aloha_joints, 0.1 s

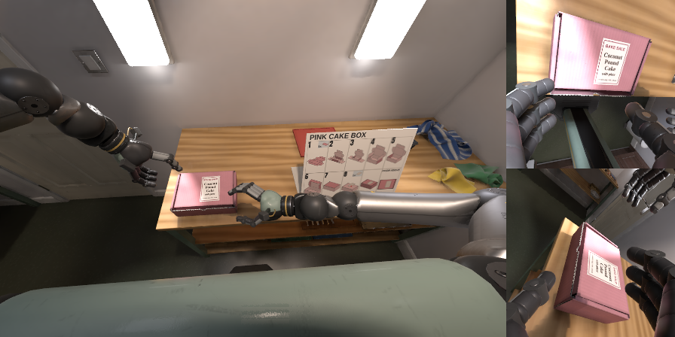R joints 49 60 -94 135 -3 -9 90, 355 28 989, 24 91 -35, 71 8 70, 79, tips 0 -49 145, 23 47 147, 0 47 147, -23 47 147. L joints 116 69 -112 122 -69 19 -117, 451 260 1057, 5 -34 -94, 12 -93 34, 79, tips 0 49 145, 23 -47 146, 0 -47 147, -23 -47 147. Torso joints 787. Base. Head -4 54. Camera 127 -4 1504, 59 -4 -81, -7 -100 0
[2.027, 1.198, -1.954, 2.127, -1.208, 0.325, -2.038, 0.62, 0.000, 0.049, 0.145, 0.023, -0.047, 0.146, 0.000, -0.047, 0.147, -0.023, -0.047, 0.147, 0.856, 1.051, -1.644, 2.356, -0.047, -0.158, 1.568, 0.62, 0.000, -0.049, 0.145, 0.023, 0.047, 0.147, 0.000, 0.047, 0.147, -0.023, 0.047, 0.147, 0.787, 0.000, 0.000, 0.000, -0.068, 0.941]

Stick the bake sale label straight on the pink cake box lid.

done
